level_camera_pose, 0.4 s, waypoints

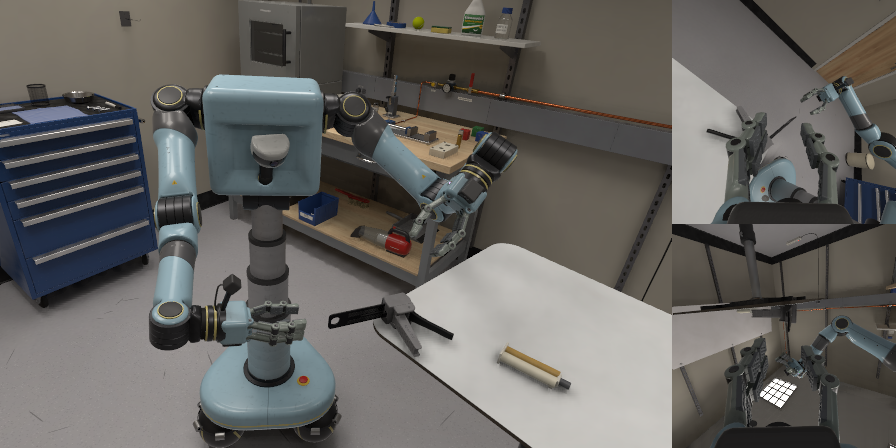R -41 561 659, 95 13 29, -28 -6 96, 45. L 196 408 715, -59 63 -51, -80 -52 28, 45. Camera 619, 3 47 88, 100 -6 0
R490640415595513529472494596045 L549602429441563449420448528045

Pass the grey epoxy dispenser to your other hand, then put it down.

done
